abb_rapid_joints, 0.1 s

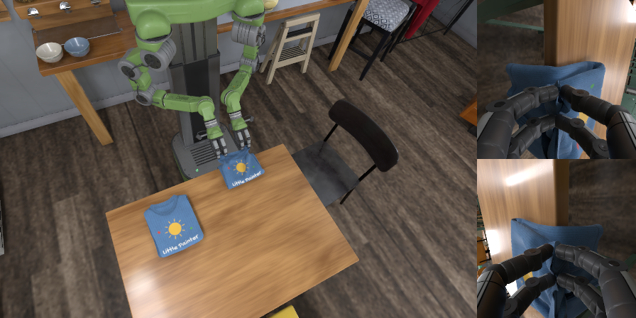R joints -49 -54 48 107 -15 -80 -105, 393 -56 38, 75 0 -66, -66 0 -75, 0, tips 19 -10 145, 18 6 143, -18 8 144, -18 -8 144. L joints -45 -53 43 112 -13 -79 -108, 393 73 39, 75 0 -66, 66 0 75, 0, tips 18 10 145, 18 -5 142, -18 -6 144, -18 4 143. Torso joints 630. Base. Camera 1025 -347 1205, -43 27 -86, 43 90 6
T_ROB_R: MoveAbsJ [-48.7,-54.2,47.6,106.7,-14.5,-80.4,-104.6], vmax, fine, tool0;
T_ROB_R: g_MoveTo 0.0;
T_ROB_R: Set_thumb [18.7,-9.6,144.8];
T_ROB_R: Set_index [18.4,6.3,142.7];
T_ROB_R: Set_middle [-18.4,7.8,143.8];
T_ROB_R: Set_ring [-18.4,-7.9,144.3];
T_ROB_L: MoveAbsJ [-45.0,-53.3,42.6,111.7,-12.8,-79.0,-108.4], vmax, fine, tool0;
T_ROB_L: g_MoveTo 0.0;
T_ROB_L: Set_thumb [18.5,10.1,145.5];
T_ROB_L: Set_index [18.4,-5.4,142.4];
T_ROB_L: Set_middle [-18.4,-5.6,143.7];
T_ROB_L: Set_ring [-18.4,3.7,143.3];
Set_torso [629.7];
Set_base [0.0,0.0,0.0];

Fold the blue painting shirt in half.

T_ROB_R: MoveAbsJ [-49.1,-53.9,46.6,106.4,-16.5,-78.7,-103.6], vmax, fine, tool0;
T_ROB_R: Set_thumb [18.7,12.6,132.4];
T_ROB_R: Set_index [18.4,-21.2,125.6];
T_ROB_R: Set_middle [-18.4,-21.9,124.9];
T_ROB_R: Set_ring [-18.4,22.2,124.7];
T_ROB_L: MoveAbsJ [-45.8,-53.0,41.5,111.2,-15.3,-77.4,-107.2], vmax, fine, tool0;
T_ROB_L: g_MoveTo 0.1;
T_ROB_L: Set_thumb [18.5,-13.7,132.2];
T_ROB_L: Set_index [18.4,22.5,125.4];
T_ROB_L: Set_middle [-18.4,23.1,124.5];
T_ROB_L: Set_ring [-18.4,-23.6,124.0];
Set_base [-0.2,0.0,0.0];
